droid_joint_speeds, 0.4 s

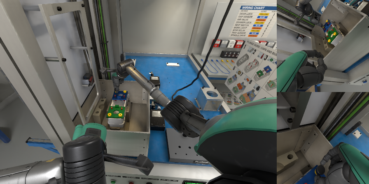R joints 51 25 -21 58 27 -65 18, 677 -318 982, 2 10 -100, 98 -21 0, 15, tips 15 26 125, 15 67 126, 7 43 69, -10 41 61, -22 40 55. L joints 81 15 -91 130 34 -103 68, 320 -63 1072, 26 25 -93, -83 55 -9, 0, tips 33 -78 95, 29 -110 121, 5 -40 64, -10 -37 59, -22 -38 54. Torso joints 364. Base. Head -36 36. Camera 84 -51 1436, 65 -47 -60, -58 -81 2

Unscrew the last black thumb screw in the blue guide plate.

[-0.28, -0.17, 0.12, 0.36, -0.95, -0.26, 2.05, 0.84, 0.000, 0.000, 0.000, 0.000, 0.000, 0.000, -0.002, -0.001, 0.008, 0.000, 0.000, 0.003, -0.002, 0.002, 0.000, 0.00, 0.00, 0.00, -0.01, 0.00, 0.01, 0.00, 1.00, 0.000, 0.000, 0.000, 0.000, 0.000, 0.000, 0.000, 0.000, 0.000, 0.000, 0.000, 0.000, 0.000, 0.000, 0.000, 0.001, 0.000, 0.000, 0.000, 0.00, 0.00]
